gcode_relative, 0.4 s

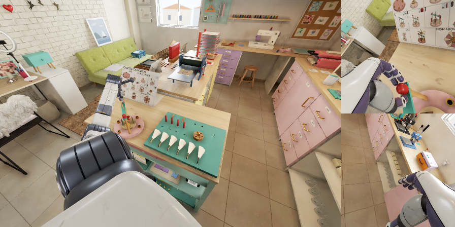R 514 -137 423, 0 0 -100, 96 -29 0, 96, tips 15 -12 123, 21 106 124, 4 106 125, -13 107 122, -28 104 102. L 288 842 202, 1 0 -100, -14 -99 0, 28, tips 15 -25 124, 24 -68 126, 6 -69 125, -10 -39 63, -21 -39 57. Head 51 42. Camera 102 65 720, 47 58 -67, 77 -63 0

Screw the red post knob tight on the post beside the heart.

T2 G91 G1 X0.8 Y-0.6 Z0.2 A0.1 B0.2 C43.2 S28.6
T2 M100 (ring) -1.0 -1.0 1.0
T2 M100 (little) 0.0 0.6 1.2
